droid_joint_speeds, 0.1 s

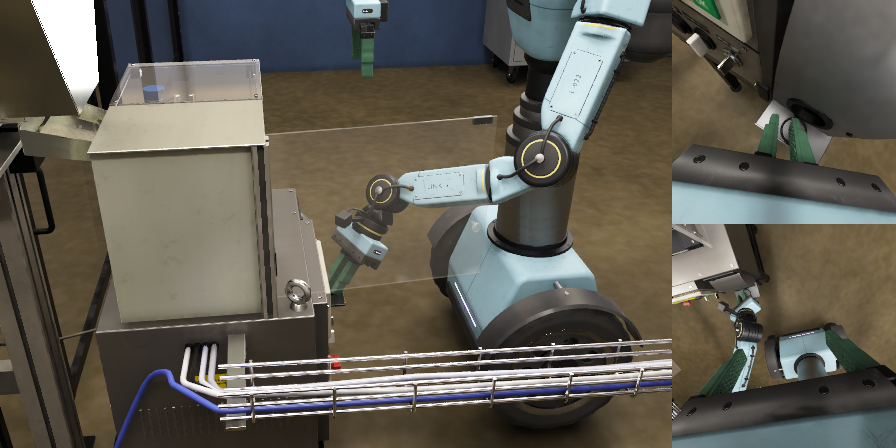R joints 83 1 -76 84 -99 103 -99, 416 68 497, 0 0 -100, 0 -100 0, 110. L joints 17 18 -41 70 -8 -55 67, 491 237 104, 53 21 -82, 38 -93 0, 15. Torso joints 105. Camera 620 1374 878, -10 -87 -49, -99 12 0

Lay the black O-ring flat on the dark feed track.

[0.00, 0.00, 0.00, 0.00, 0.00, 0.00, 0.00, 0.00, 0.00, -0.04, 0.00, -0.09, -0.05, 0.06, 0.03, 0.86, 0.000]
